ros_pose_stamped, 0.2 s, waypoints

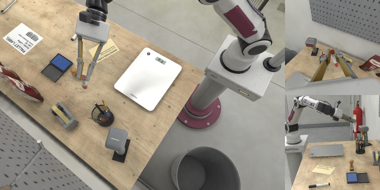R 621 -431 299, 84 25 -49, 44 -83 33, 15. Camera 720 -99 794, -28 -24 -93, -57 82 -4
pose: {position: {x: 0.6214, y: -0.4306, z: 0.2986}, orientation: {x: 0.813, y: 0.287, z: 0.505, w: 0.026}}
gripper: {position: 0.0155}

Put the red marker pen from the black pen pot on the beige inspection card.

pose: {position: {x: 0.5639, y: -0.4642, z: 0.2836}, orientation: {x: 0.800, y: 0.393, z: 0.432, w: 0.140}}
gripper: {position: 0.0001}
